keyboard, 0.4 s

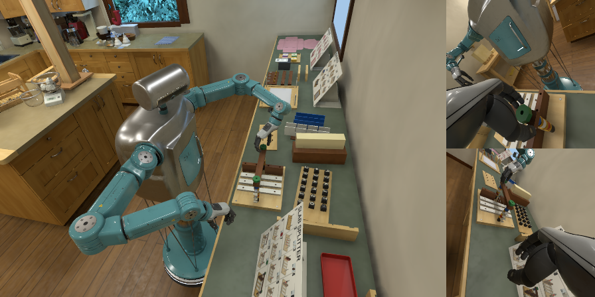R -83 819 562, 0 100 0, 87 0 50, 33, tips 15 23 124, 22 70 125, 4 71 125. L 131 853 1038, -1 100 1, 82 0 57, 50, tips 15 -14 124, 21 -80 126, 4 -80 125. Base. Camera 1893, -6 63 77, 100 9 0

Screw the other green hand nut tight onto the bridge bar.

R> x1 L> i1 q44
